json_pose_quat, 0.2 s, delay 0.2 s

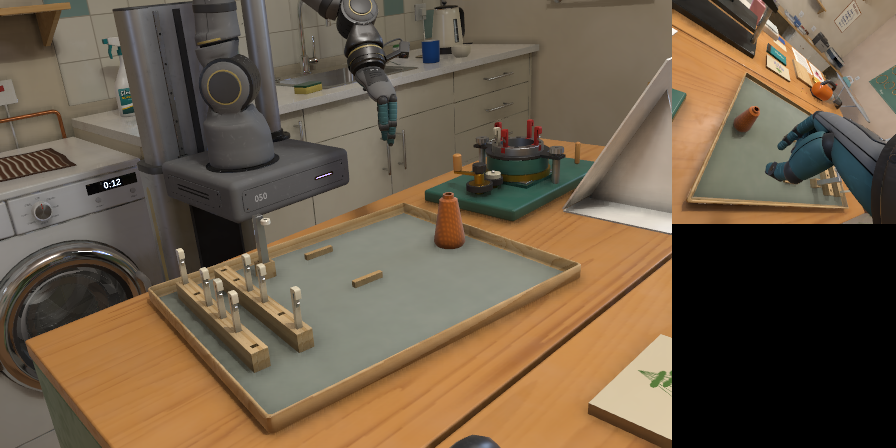R 399 80 1027, 2 3 -100, 84 -55 0, 13, tips 12 21 105, 13 57 106, 5 36 62. Base. Camera 1102 -629 1264, -72 59 -36, 66 75 -9
{"arm": {"position": [0.399, 0.080, 1.027], "rotation": [0.009, -0.880, -0.475, -0.013], "gripper": 0.013, "thumb": [0.012, 0.021, 0.105], "index": [0.013, 0.057, 0.106], "middle": [0.005, 0.036, 0.062]}, "base": [0.000, 0.000, 0.000]}

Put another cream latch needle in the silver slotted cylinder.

{"arm": {"position": [0.388, 0.002, 1.027], "rotation": [0.008, -0.980, -0.198, -0.009], "index": [0.012, 0.057, 0.106]}}
